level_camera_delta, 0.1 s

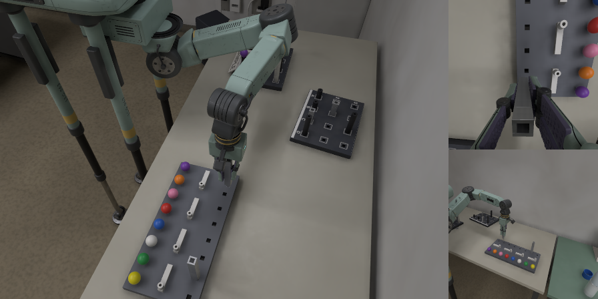R 1 761 532, 0 100 -1, -96 0 29, 17. Base. Camera 876, -1 78 63, 100 1 0

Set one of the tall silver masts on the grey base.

R532471526501501500483 B500500500
